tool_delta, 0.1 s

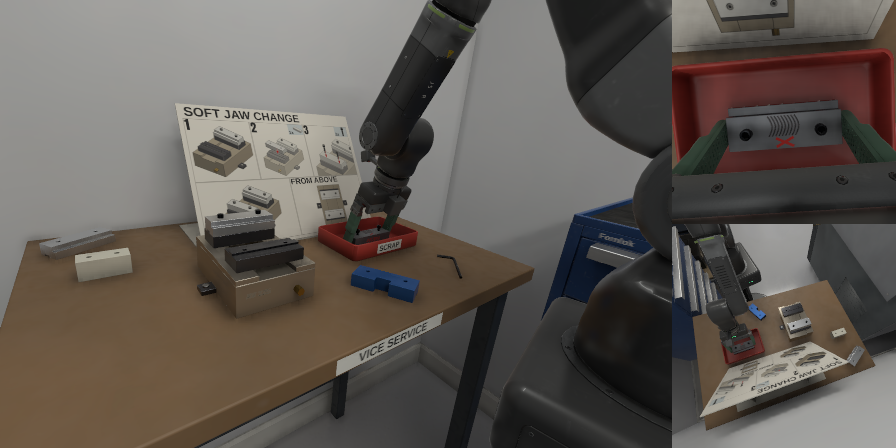R 90 239 693, -20 95 26, 79 0 62, 104. Camera 265, 2 31 95, 100 -7 0

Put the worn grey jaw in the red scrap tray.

R500500501500500500506
